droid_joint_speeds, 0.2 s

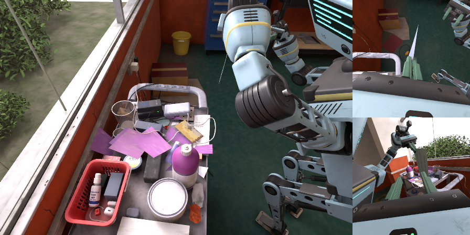R joints 87 19 -11 94 -62 78 -40, 541 -100 1056, -11 99 12, 99 12 0, 50. L joints -3 130 72 95 -50 68 -15, 543 189 1126, 39 -53 -75, -85 -52 -7, 2. Torso joints 254. Camera 135 859 1458, 51 -48 -71, -68 -73 0

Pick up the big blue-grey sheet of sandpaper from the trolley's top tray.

[0.00, 0.00, 0.00, 0.00, 0.00, 0.00, 0.00, 0.55, -0.12, 0.07, 0.26, 0.04, 0.51, -0.14, -0.25, 1.00, 0.000]
